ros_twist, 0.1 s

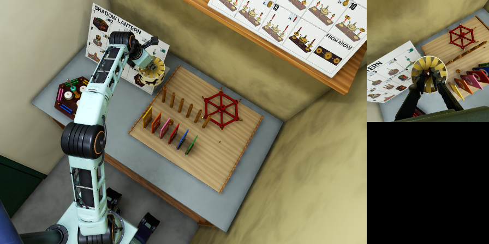R 667 222 310, 41 -12 -91, -26 -96 1, 20. Base. Camera 153 -121 1321, 34 8 -93, 52 -84 12

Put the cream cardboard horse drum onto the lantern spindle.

twist: {linear: {x: -0.175, y: 0.217, z: 0.032}, angular: {x: 0.00, y: 0.00, z: 0.00}}
gripper: {position: 0.000}
cmd_vel: {linear: {x: 0.000, y: 0.000}, angular: {z: 0.00}}
